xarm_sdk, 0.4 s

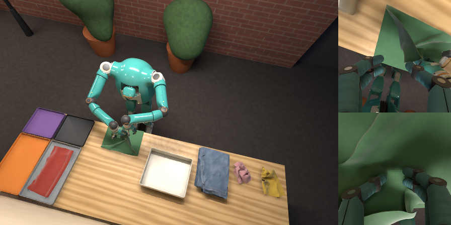R 478 -30 818, 0 0 -100, 0 -100 0, 29, tips 0 -23 145, 12 23 147, -12 23 146. L 491 114 1013, 0 0 -100, 34 -94 0, 40, tips 0 29 145, 12 -28 147, -12 -28 146. Base. Camera 1027 499 2483, -48 -6 -87, -23 97 5
right.set_servo_cartesian([478.2, -29.7, 817.8, -180.0, -0.1, -0.1])
right.set_gripper_position(196)
right.move_thumb(0.0, -23.5, 145.5)
right.move_index(11.5, 22.7, 146.5)
right.move_middle(-11.5, 22.7, 146.4)
left.set_servo_cartesian([490.8, 113.8, 1012.7, 179.9, 0.0, 19.9])
left.set_gripper_position(270)
left.move_thumb(0.0, 29.1, 145.0)
left.move_index(11.5, -28.2, 146.6)
left.move_middle(-11.5, -28.0, 146.3)
base.move(0.0, 0.0, 0.0)

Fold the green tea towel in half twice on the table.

right.set_servo_cartesian([478.2, -29.7, 813.8, -179.9, 0.0, -0.1])
right.set_gripper_position(207)
right.move_thumb(0.0, -24.4, 145.4)
right.move_index(11.5, 23.1, 146.9)
right.move_middle(-11.5, 23.4, 147.6)
left.set_servo_cartesian([492.0, 115.1, 1022.9, 179.9, 0.0, 19.9])
left.set_gripper_position(271)
left.move_thumb(0.0, 29.1, 146.0)
left.move_index(11.5, -28.3, 146.5)
left.move_middle(-11.5, -28.7, 146.7)
